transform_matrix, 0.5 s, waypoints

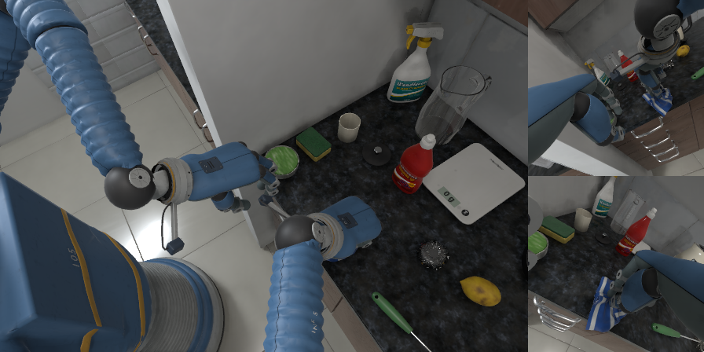R 723 -283 32, -1 -1 -100, 100 0 -1, 0, tips 26 61 199, 42 82 200, 13 83 200, -18 69 90. L 583 -116 147, 21 1 -98, -98 -3 -21, 36, tips 27 -44 198, 42 -106 199, 11 -106 200, -18 -65 106. Camera 488 -458 865, 17 46 -87, 85 -52 -10
right matrix: -0.003 1.000 -0.014 0.723 1.000 0.003 -0.007 -0.283 -0.007 -0.014 -1.000 0.032; gripper: 0.000; thumb: 0.026 0.061 0.199; index: 0.042 0.082 0.200; middle: 0.013 0.083 0.200; ring: -0.018 0.069 0.090
left matrix: 0.031 -0.978 0.208 0.583 -1.000 -0.030 0.008 -0.116 -0.002 -0.208 -0.978 0.147; gripper: 0.036; thumb: 0.027 -0.044 0.198; index: 0.042 -0.106 0.199; middle: 0.011 -0.106 0.200; ring: -0.018 -0.065 0.106

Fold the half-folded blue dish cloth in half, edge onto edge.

right matrix: -0.002 1.000 0.000 0.726 1.000 0.002 -0.006 -0.283 -0.006 0.000 -1.000 0.036; thumb: 0.030 0.099 0.184; index: 0.038 0.066 0.193; middle: 0.009 0.065 0.191; ring: -0.018 0.068 0.090
left matrix: 0.044 -0.975 0.216 0.583 -0.999 -0.049 -0.018 -0.116 0.028 -0.215 -0.976 0.148; gripper: 0.037; middle: 0.011 -0.105 0.200
